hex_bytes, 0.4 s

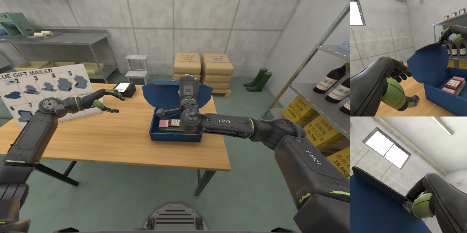R 38 285 482, 1 45 90, 1 -90 45, 0, tips 15 42 122, 17 55 124, 4 56 124, -13 55 122, -27 55 109. L -266 358 425, 73 66 15, -38 59 -72, 46, tips 15 -16 124, 21 -77 126, 4 -77 125, -12 -78 122, -27 -80 109. Base. Head 0 46. Camera 541, 0 72 70, 100 0 0

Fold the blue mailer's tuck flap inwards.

71E95558BB508097E3C167EC66E84A7F091F81D7FD8E980E8028DE8037F68D680177E68587C8168DF40788E8007EB800800800800800800800800800800800800800800800800800800
